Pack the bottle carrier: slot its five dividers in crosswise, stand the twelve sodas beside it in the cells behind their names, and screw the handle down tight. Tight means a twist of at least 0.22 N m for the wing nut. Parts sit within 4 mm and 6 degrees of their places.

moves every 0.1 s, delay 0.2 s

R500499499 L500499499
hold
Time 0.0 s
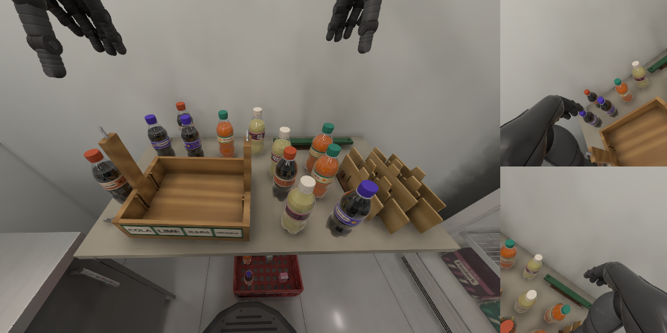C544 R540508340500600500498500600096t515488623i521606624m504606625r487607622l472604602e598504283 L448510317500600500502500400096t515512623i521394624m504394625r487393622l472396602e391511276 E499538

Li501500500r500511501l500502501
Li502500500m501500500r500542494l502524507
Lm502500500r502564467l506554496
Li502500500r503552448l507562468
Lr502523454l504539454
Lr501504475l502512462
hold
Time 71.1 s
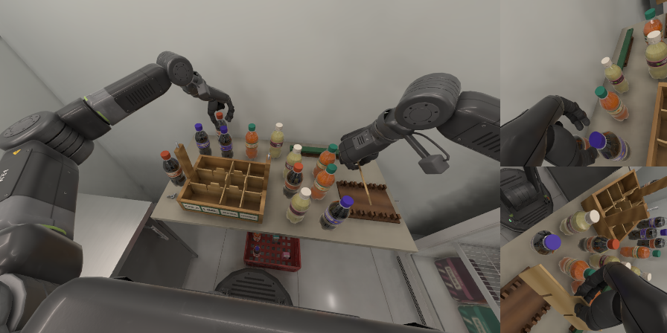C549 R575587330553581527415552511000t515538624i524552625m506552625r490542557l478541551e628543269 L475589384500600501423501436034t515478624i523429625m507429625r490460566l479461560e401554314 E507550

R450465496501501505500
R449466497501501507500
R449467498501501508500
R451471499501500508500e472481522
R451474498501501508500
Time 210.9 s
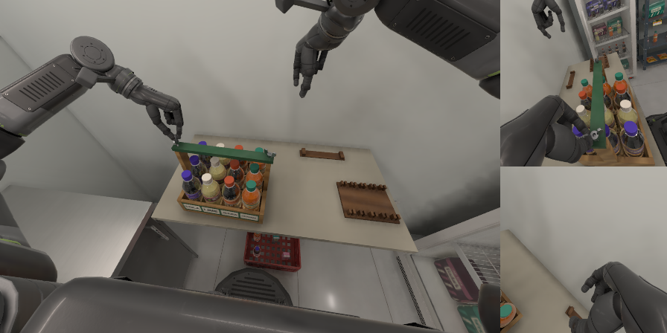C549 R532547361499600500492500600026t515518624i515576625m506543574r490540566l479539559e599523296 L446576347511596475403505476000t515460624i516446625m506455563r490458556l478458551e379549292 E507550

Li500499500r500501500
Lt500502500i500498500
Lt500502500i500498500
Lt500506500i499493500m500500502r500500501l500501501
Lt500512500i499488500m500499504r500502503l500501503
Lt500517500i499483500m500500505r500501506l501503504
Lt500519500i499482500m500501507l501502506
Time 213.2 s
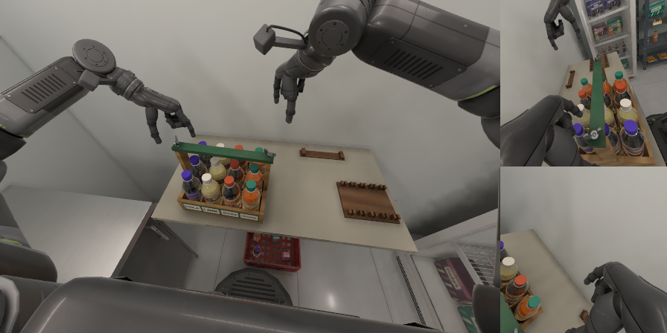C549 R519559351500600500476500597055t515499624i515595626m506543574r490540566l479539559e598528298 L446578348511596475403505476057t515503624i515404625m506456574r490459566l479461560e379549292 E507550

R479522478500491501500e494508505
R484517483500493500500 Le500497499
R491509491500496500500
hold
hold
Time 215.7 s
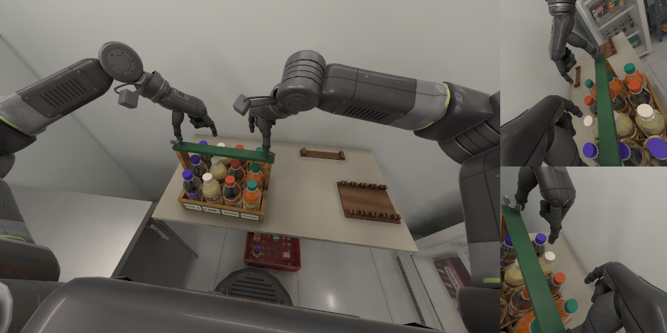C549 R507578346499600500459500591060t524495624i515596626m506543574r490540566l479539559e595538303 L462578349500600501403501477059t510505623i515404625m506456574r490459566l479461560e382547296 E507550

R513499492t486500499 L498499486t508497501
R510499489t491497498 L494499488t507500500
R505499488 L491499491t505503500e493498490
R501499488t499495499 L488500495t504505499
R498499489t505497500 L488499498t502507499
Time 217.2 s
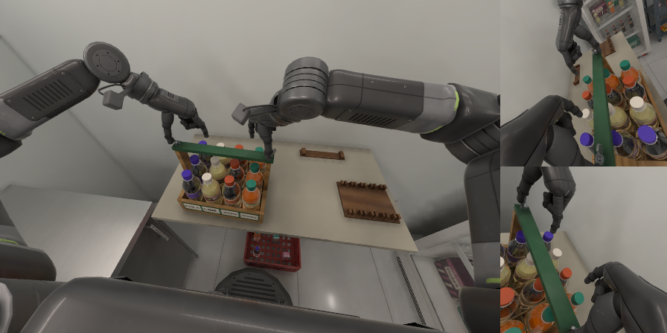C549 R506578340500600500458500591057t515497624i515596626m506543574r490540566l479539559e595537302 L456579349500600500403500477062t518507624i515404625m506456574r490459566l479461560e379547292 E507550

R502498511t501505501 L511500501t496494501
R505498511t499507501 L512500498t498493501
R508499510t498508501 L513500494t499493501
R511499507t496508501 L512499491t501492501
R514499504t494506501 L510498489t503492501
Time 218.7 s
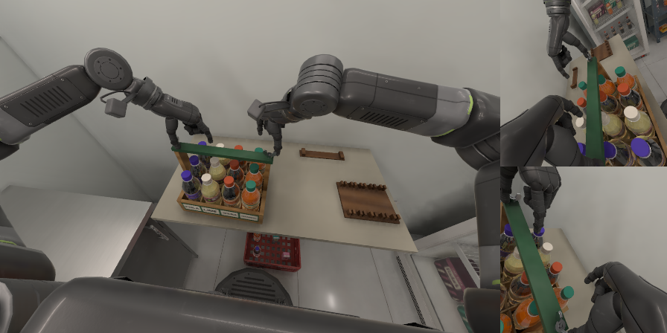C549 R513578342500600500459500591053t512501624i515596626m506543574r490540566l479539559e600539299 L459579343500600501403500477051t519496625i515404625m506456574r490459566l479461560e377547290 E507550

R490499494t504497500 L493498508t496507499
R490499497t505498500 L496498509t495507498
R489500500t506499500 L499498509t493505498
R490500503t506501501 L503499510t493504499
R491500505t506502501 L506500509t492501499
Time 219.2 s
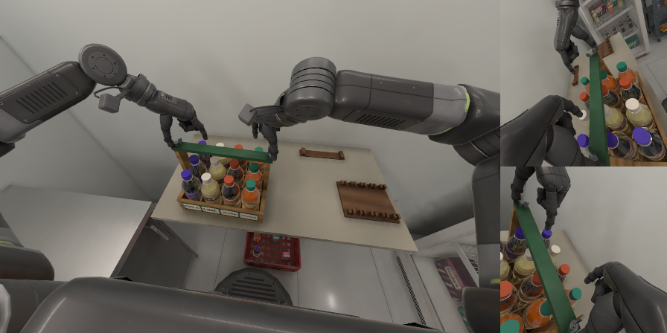C549 R509578339500600500458500591060t511495623i515596626m506543574r490540566l479539559e597537301 L455578346500600500403500477057t521502625i515404625m506456574r490459566l479461560e377547290 E507550

R493499507t506503501 L508500507t493499500
R496499509t505505501 L510499504t494496500
R500500511t503506501 L511499501t495495501
R504500510t501507502 L512499498t496494501
R507499509t499508502 L513499495t498493501
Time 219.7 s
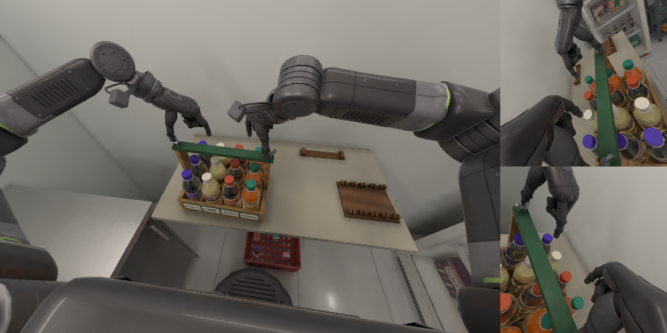C549 R505578343500600500458500591062t517493623i515596626m506543574r490540566l479539559e593537303 L458579351500600500403500477063t514508623i515404625m506456574r490459566l479461560e380547294 E507550

R510498507t497508501 L511499493t500492502
R512499504t496507501 L509499490t503492502
R511499502t494505500 L507499490t505492502
Rt493502500 Lt506493501
Rt493500499 Lt508495501
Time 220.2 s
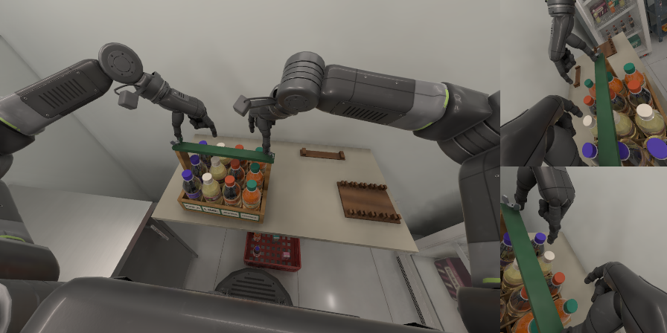C549 R507578347500600500458500591054t521500625i515596626m506543574r490540566l479539559e595538302 L462579349500600501403500477059t509504624i515404625m506456574r490459566l479461560e382546296 E507550

Rt493498499 Lt507498501
Rt495496499 Lt507500501
Rt495495499 Lt506501500
Rt496495499 Lt506502500
Rt497494499 Lt505503500
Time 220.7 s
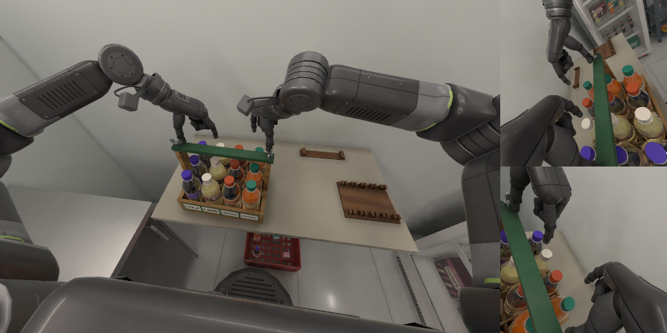C549 R508579347500600500459500591052t515503625i515596626m506543574r490540566l479539559e595538302 L463579348500600501403501477053t513498625i515404625m506456574r490459566l479461560e381546295 E507550

Rt498494499 Lt504504500
Rt498493499
Rt498493499 Lt503504499
R504498497 L501499494
R507498496t499493499 L501499490500499501500t503504499
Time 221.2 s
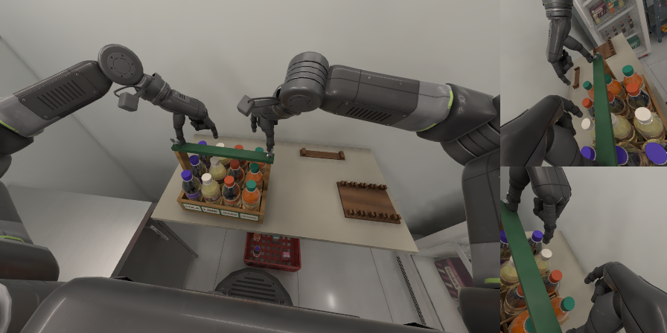C550 R508579347500600500459500591053t514501625i515596626m506543574r490540566l479539559e595538302 L463579347500600500403501477054t516500625i515404625m506456574r490459566l479461560e381546295 E507550

R510498494 L499498487t503504499
R511498491t500494499 L497498487t504504499
R509499489 L494498489t504505499
R506499487t499493498 L492499492
R502499487 L490500495t501506500
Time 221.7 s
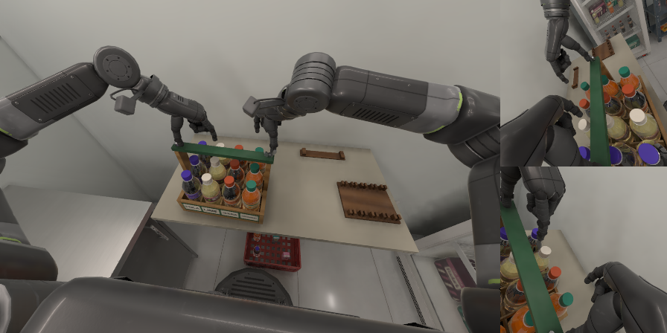C550 R511578345500600500459500591055t515499625i515596626m506543574r490540566l479539559e598539300 L462579344500600501403500477055t516500624i515404625m506456574r490459566l479461560e380546293 E507550

R498499488 L489500498
R495499490t502497500 L490500501t498505499
R492498492t504500500 L491500504
R490498495t504503501 L493499507t497503499
R490499498t503505501e492494504 L495499509t496503499
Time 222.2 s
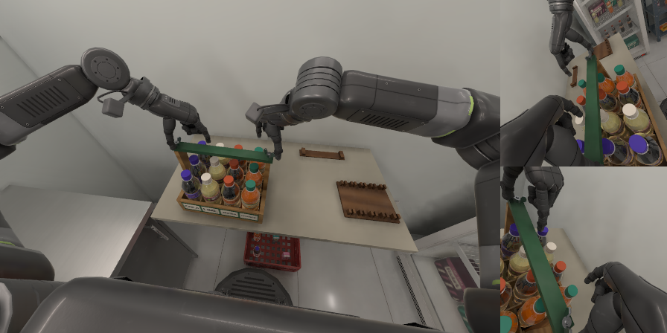C549 R511579341500600500458500591063t512492623i515596626m506543574r490540566l479539559e599539300 L457579343500600500403500476058t519503625i515404625m506456574r490459566l479461560e377547290 E507550

R490500500t501504501e490496505 L498498510t495503499
R491500502t500503501e490498505 L502498510
R493500504 L505497510t494500500
R495500507 L508497509t493498500e507495509
R497499509t499501500 L510497506
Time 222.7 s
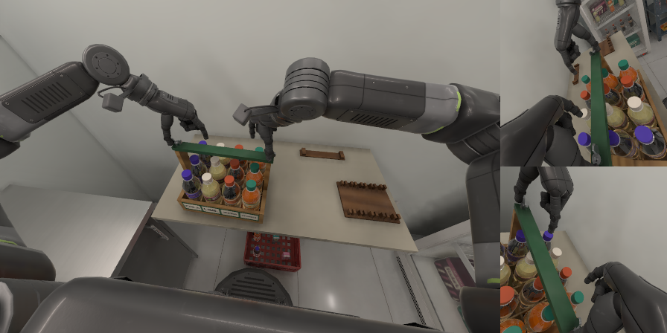C549 R507578340500600500458500591058t516496624i515596626m506543574r490540566l479539559e595537302 L455579348500600500403500476061t518506623i515404625m506456574r490459566l479461560e378547292 E507550

R500499509 L511498503t494495501
R503499509 L512499499t496494501
R506498509 L513500496t498493501
R509498508t497503500 L512500492t501493501
R512498506t495504500 L510500490t503493502
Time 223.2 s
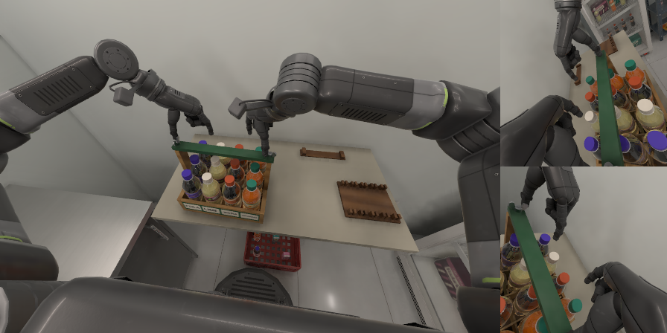C549 R505578344500600500458500591059t517495624i515596626m506543574r490540566l479539559e593537303 L459578351500600500403500476062t511507623i515404625m506456574r490459566l479461560e381546295 E507550

R513498504t492504500 L508500489t505494502
R514499501t492503500 L505500488t506494502
R514499497t491502500 L501500487t507496501
R512499492t492500500 L498499486t508498500
R509499489t494498500 L495498487t508500500
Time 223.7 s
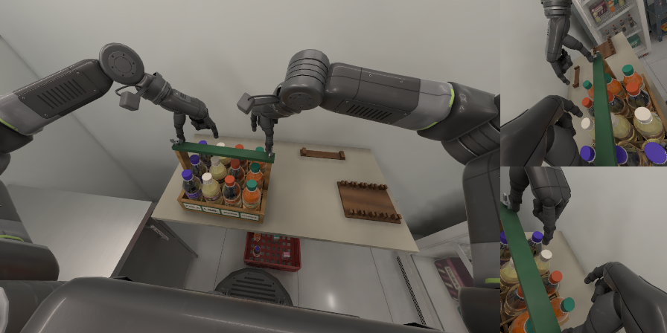C549 R509578347500600500459500591054t518500625i515596626m506543574r490540566l479539559e596538301 L463579347500600501403500477055t510500625i515404625m506456574r490459566l479461560e382546295 E507550

R505499488t496496499 L493498490t507503500
R502499488t498494499 L490499494t505505500
R499499488t501494499 L489500498t503507499
R497499488t503493499 L490500502t501507499
R495499489t504494499 L491499504t499508499
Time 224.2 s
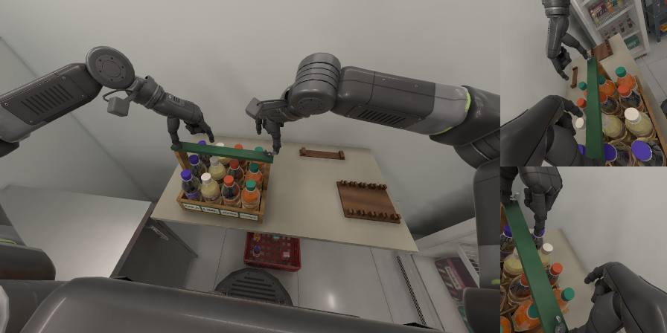C549 R512578343500600500458500591052t510502625i515596626m506543574r490540566l479539559e599538300 L460578343500600501403500477051t518496625i515404625m506456574r490459566l479461560e378546291 E507550

R492499492t505494499 L492499506t498508499
R490499494t506496500 L493500508t496507498
R489499497t507497500e490495505 L496500510t495506498
R489499500 L500499510t494505499
R490499504500500500500t507501501 L504498510t493503499
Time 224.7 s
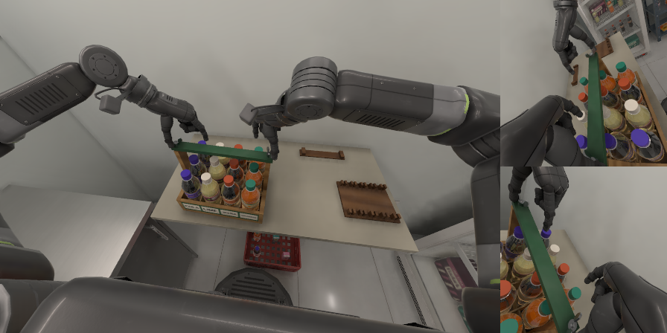C549 R509578340500600500458500591059t511495623i515596626m506543574r490540566l479539559e597538301 L455579345500600500403500476057t521502625i515404625m506456574r490459566l479461560e377547290 E507550

R493499507t506503501 L506498508t493500500
R496499509t505504501 L508499506t493497500
R499499510t504506501 L511499504t493495501
R502499511t502507501 L509498504t494494501
R504498510t500507502 L505498506t496493501
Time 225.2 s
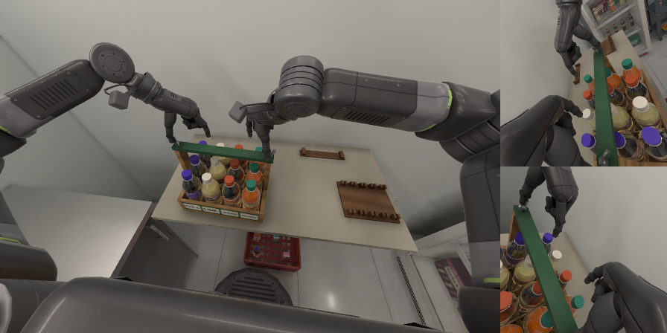C549 R505578342500600500458500591062t517492623i515596626m506543574r490540566l479539559e593537303 L457579350500600500403500476064t516509623i515404625m506456574r490459566l479461560e380547294 E507550

R503498508t498507502 L496497507t499492501
R498499506t496507501 L486498506t501492501
R491499499t495506501 L479498499t503497501
R483498489t494504500 L475498489t504500500
R485497479t497499499 L479497479t503502500
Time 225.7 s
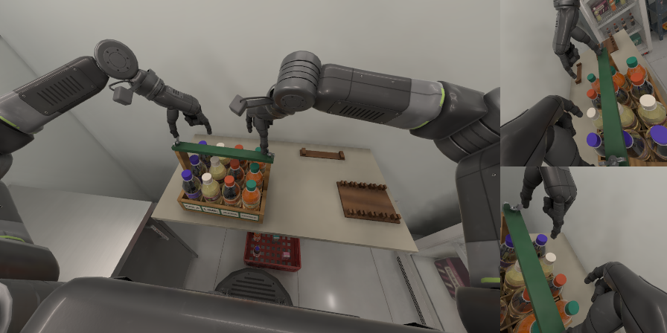C549 R505578347500600500458500591056t520498625i515596626m506543574r490540566l479539559e592538303 L456579353500600500403500476056t511501624i515404625m506456574r490459566l479461560e381547295 E507550

R494498471t499497499 L485496471t502500500i500501500
R509499470t500496499e511495494 L493497475500488500500t501494500i500507500
R521498472 L499497486499470500500t501488500i500512500
R531498480 L502498496499456500500t500488500i500512500
R536497488t500501500 L503499500500451500500t500488500i500512500
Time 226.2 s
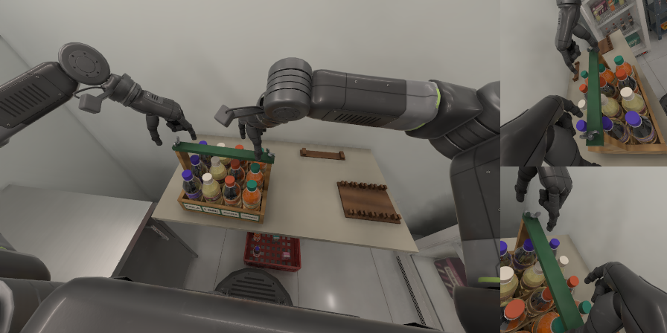C549 R501578337500600500458500591055t515499624i515596626m506543574r490540566l479539559e591536304 L447578344500600501404500471054t515500624i515406625m506456574r490459566l479461560e374548284 E507550

R529498495499488499500t500507500i500495500 L502499500500451500500t500497500i500503500e498494495
R515499498499468499500t500513500i500489500 L502499499500452500500t501488499i501512499m500500498r500500498l500499498
R504500500500454500500t500513500i500489500 L501499499500453500500t500498500i500503500m500500501r500501500l500499500
R502499501500450501500t500512500i500489500 L501499500500454500500t500497500r500500501l500500501
R502499501500450501500t500501500i500498500 L501498500500454500500l500500501
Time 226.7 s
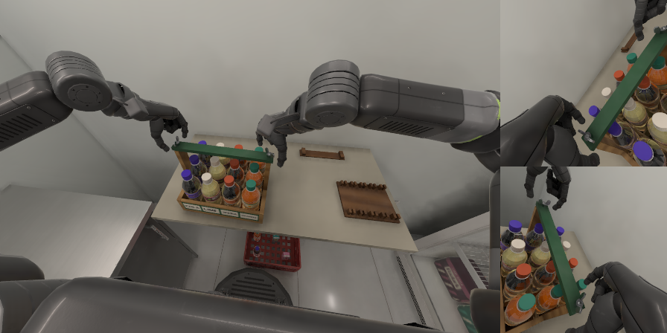C549 R513577332501600499442501581048t515504624i515591626m506543574r490540566l479539559e605539296 L447578344500600499454499411032t515486624i515422625m506456574r490459565l479461559e371545280 E507550

R502499500500450500500t501508500i501491500m500500499r500500498l500500499 L501499500500454501500e523487535
R501499499500455501500t500501500i500497500m500501500r500500499l500499500 L502499499500452501500
R500499499500472501500t500503500i500495500m500501500 L502499499500451501500e533482539
Rt500503499i500495499m500500501l500500501 L502499498500457501500e531478531
Rt501515498i501484497m500499497r500500498l500501498 L501498498500473501500
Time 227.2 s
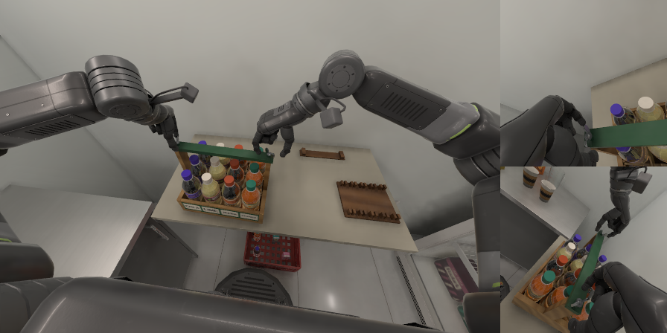C549 R514577332500600500401501511029t515516624i516578626m506544574r490540565l479539559e604548297 L446578344500600500532500405028t515483624i515424625m506456575r490459566l479461560e380541294 E507550

Rt500501500i499500500m500499500r500500501l500501500 L500498498499489501500
Ri499504501 L500499498
hold
hold
hold
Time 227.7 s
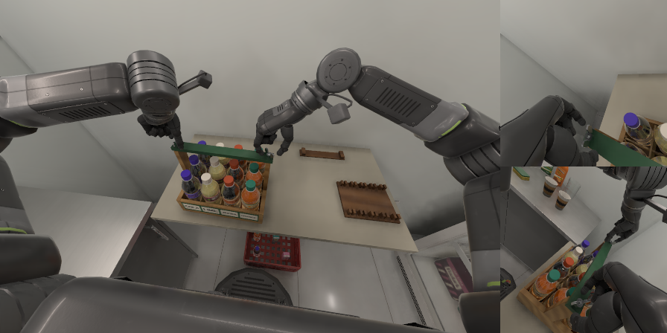C549 R514577332500600500400500502022t515521624i515573625m506543574r490540566l479539559e603549298 L446578344500600500567500426028t515483624i515424625m506456575r490459566l479461560e388535302 E507550

hold
R501499499
hold
hold
R500500499500502500500t500504500i500495500
R500500499500504500500t500508500i500491500 Lt500497500i500503500
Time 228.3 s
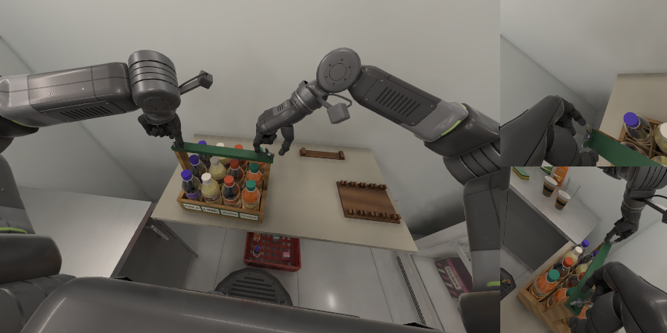C549 R514577332500600500400500502026t515518624i515576626m506543574r490540566l479540559e603549298 L446578344500600499567500426028t515483624i515424625m506456575r490459566l479461560e389535302 E507550

Rt500512500i500487500 Lt500491500i500508500
Rt500511500i500493499 Lt500488500i500512500
Rt500505500i501493499 Lt500489500i501512500
Rt500503500 Lt500498499i500503499m500500499
Rt500498500i500501500 Lt501489497i502511497m500500498r500500498l500500498
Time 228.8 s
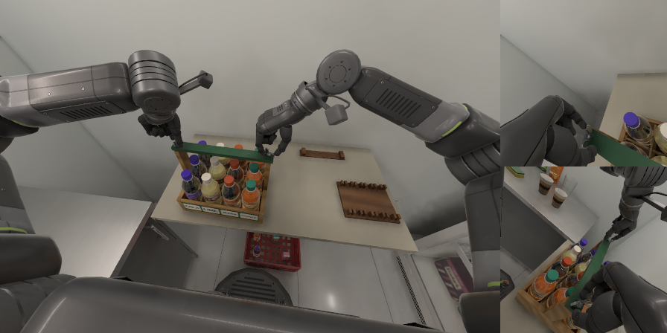C549 R514578332500600499400500505009t515530624i515564625m506543574r490540566l479540559e603549298 L446578344500600499567500426014t515473624i515433626m507456575r490459566l479461560e389535302 E507550

Rt501506498i501494498m500500499r500500499l500500499 Lt500498500i500503500m500501500r500501500l500501500
Rt500501500i500499500m500501500r500500499l500499500 Li500501501
Rt500506499i500495499 Lt499501502i499494501m500500501r500500501l500500501
Rm500500498r500500498l501500499 Lt500493498i501508497m500500499r500499499l500499499
Rt500505499i500496499m500500497r500501498l501501498 Lt502482494i503519493m500500497r500500497l501499498
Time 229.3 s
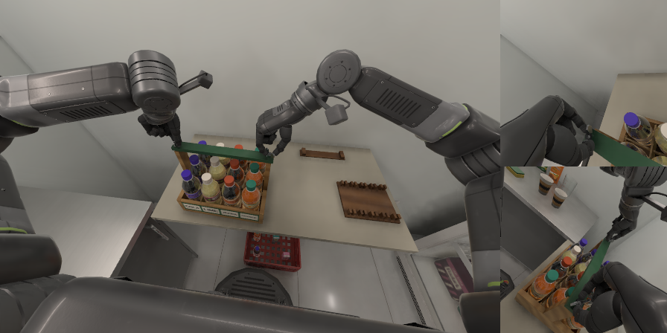C549 R514578332500600499400500505003t516533623i516560624m506543574r490540566l478539559e603549298 L446578344500600499567500426004t516467624i516439625m507457574r490460566l479461559e389535302 E507550

Rr500501498 Lt500501500i500500501m499500500r499500500l501500500
Rt500503499i500496499m500500498r500501498l500500498 Lt499496499i500502499
Rm500500498 Lt500490497i502511496m500500498r500499498l500500499
R501500499501504500500t500503499r500500498 L501499498500503500500t500486495i502514494r500500497l500500497e497498497
R501500499500520500500 L501499498500519500500t499495498i501506498e486494484
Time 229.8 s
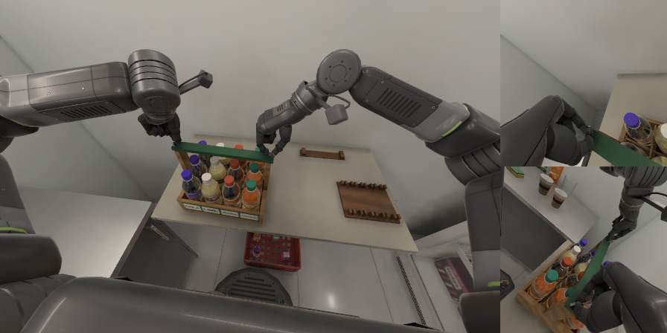C549 R514577332500600499400500505000t515536623i516558624m506544571r490541563l479540557e603549298 L446578344500600499567500426000t517461623i516441624m506457574r490460566l479461559e389535302 E507550

R502501499500538500500m500500499l500501499 L501499498500537500500m500500497r500500497l501499498
R502500499500548500500i500497499 L501499498500548499500t499498500i501505499m500500497l501499498
R501500499501550500500t502504499i501496499m500500499 L500500498501551499500t498498500i501507498m500500497r500500497l501499498
R501500499501546500500m500500499r500500499 L500500499501547500500t497497499i501509497m500500497r500499497l500500498
R501500499500540500500i501495499m500500498r500501498l500500499 L501500499501540500500t495499500i501507498m500500497l500500498
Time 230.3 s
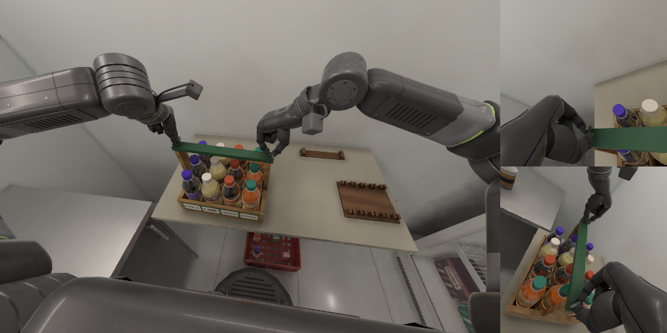C549 R514578332500600499411501546000t514537623i516558624m506544569r490541561l478540555e607544295 L446578344500600499532499405000t518458622i516441624m506456569r490460561l479460555e380536293 E507550

R501500500500535500500t502506499i500495499m500500498l500500498 L502500499500535500500t496500500i501504499m500500497r500499497l500500498
R502501500500533500500t503507498i501493498m500500497r500501498 L502500498500533499500t495502501i500502500m500499498r500499498l500499499
R502501499500533500500t503508498m500500497r500501498l501501498 L502500498500533499500t495503501i500501500m500499500r500499500
R501501498500533500500t502505499i501497499r500501497 L502501498500534499500t494505501m500500502r500500502l500500502
R501501498500533499500t502502500i500499500r500500498l500501499 L503501498500534500500t494506501m500501503r500500503
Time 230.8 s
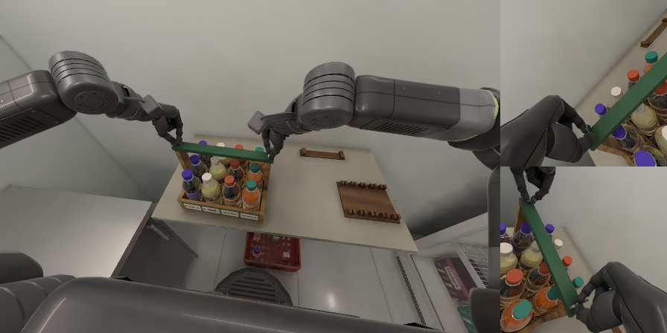C549 R514578333500600499466500594000t514537623i517555624m507544566r490542559l478540554e603537297 L447578344499600500459500409000t521458622i515439625m507456565r490459557l478459552e372543280 E507550

R500500498500533499500t502500500i499500500m500500501r500499500 L503501497499533500500t493507501m500501504r500501503l501501503
R500500498500533499500i499501500m500500502r500499502l500499502e469485512 L503501497499534500500i500502500r500501503
R500501498500532500500t502499500i499501500m500500503r500499503e468475507 L503501496499534500500i500501500m500500503r500501503l500501502e504498508
R501501497500527500500i500502501m500500503r500499503l501499503e472470502 L503500495499529500500t491506502l500501502
R501500497500520499500t503499501m500500503r500499503e478475500 L503500494499521500500t491506502m500500502r500500502
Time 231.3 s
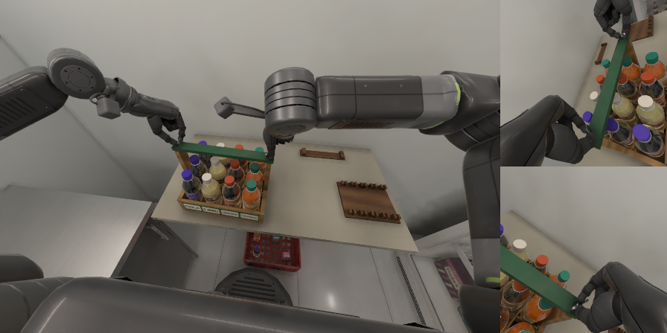C549 R514577332499600500522500598000t512536623i516556624m507544566r490542558l478541553e590531303 L447578345499600501417500445000t524460622i515439625m507457569r490459561l479460555e371544279 E507550

R500500497500513499500m500500503r500500503l500499502e483483500 L503501494499515500500
R500500497499511500500i499501500m500500503l500499502 L503501494499513500500m500500502l500500501
R500500497499511500500r500500502e488493501 L503500494499513500500
R500501498500511500500e487491500 L503500494499513500500
R500500497500510500500m500500501l500500501e487489499 L503501493499513500500r500500501
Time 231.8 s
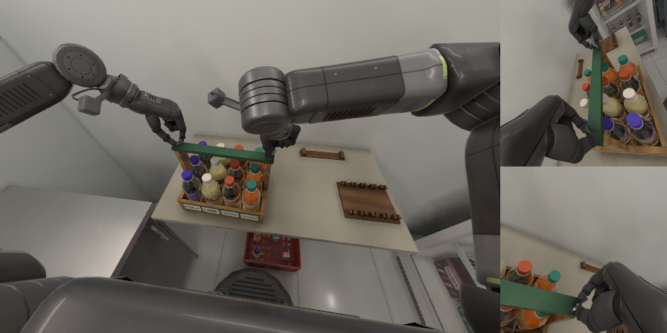C550 R514578332500600500550500587001t512536624i516559625m507544571r490541563l478539557e581521303 L447578345500600501404500471000t525460622i515439626m507457572r490460564l479461558e373544282 E507550

R500500497500510500500e487489499 L503501493498513501500t489506502
R501500498499511500500t503499500r500500501e487488498 L503500493498513501500
R501500498500511500500e486487497 L503500493498513501500
R500500498500511500500 L503501493499514500500
R501499498500500500500m500500501 L501498498500500500500
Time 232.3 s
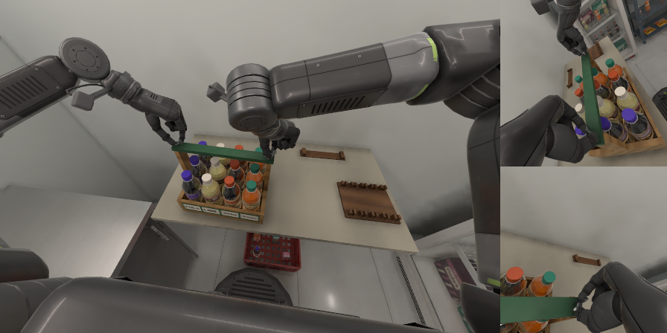C550 R514578332500600500565500576002t512534624i516559625m507544572r490541564l478539558e575515302 L447578344500600501401500489000t526460623i515439626m507457572r490460565l478461558e375543285 E507550

hold
hold
hold
R501499499
hold
